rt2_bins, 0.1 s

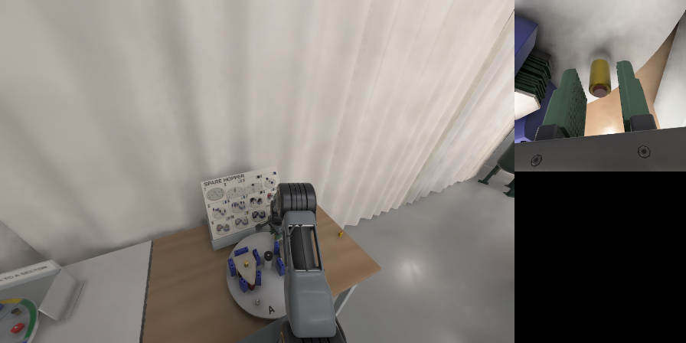R 520 -185 885, 0 0 -100, 99 15 0, 30. Base. Camera 23 132 1643, 78 -33 -54, -39 -92 0

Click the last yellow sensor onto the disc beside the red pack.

0 126 126 143 128 128 128 173 128 128 128
